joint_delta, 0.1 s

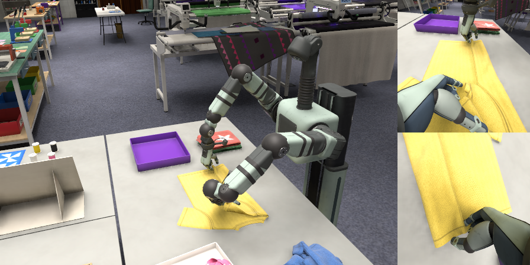R joints 140 -10 5 109 -4 -33 -13, 417 -147 28, -58 -28 -77, 70 33 -64, 12, tips 13 22 105, 13 57 105, 6 36 62, -9 34 55. L joints 111 13 0 64 -63 -66 -2, 464 158 44, -74 -1 -67, -34 86 37, 60, tips 13 11 103, 13 -89 104, 5 -36 63, -8 -34 56. Torso joints 630. Base. Camera 896 1185 893, -26 -86 -44, -95 30 -3

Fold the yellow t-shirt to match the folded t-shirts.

R499502499492499496499501t500500500i500500500m500500500r500500500 Lt500501500i500499499m500500500r500500500 B500500500
